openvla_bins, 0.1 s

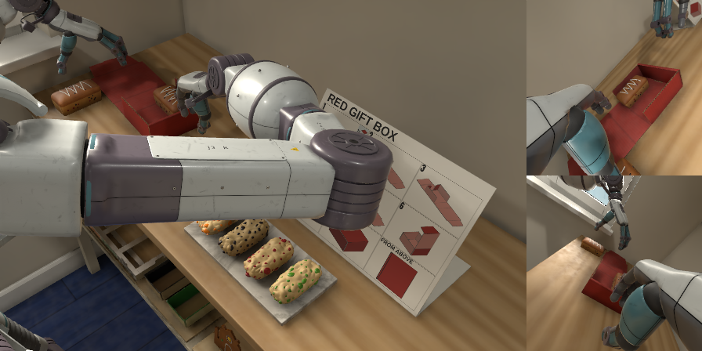R -168 -140 1321, -11 62 78, -56 -68 47, 49, tips 21 23 153, 30 93 154, 6 93 155. L -472 -305 1493, 2 70 71, -96 22 -19, 119, tips 21 24 146, 30 -140 148, 5 -140 148. Base. Camera 938, 0 -73 -68

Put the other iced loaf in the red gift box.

128 128 128 128 128 128 106 128 128 128 128 128 128 128 128 128 119 127 129 128 117 118 255 128 128 128 128 128 128 128 128 128 128 128 128
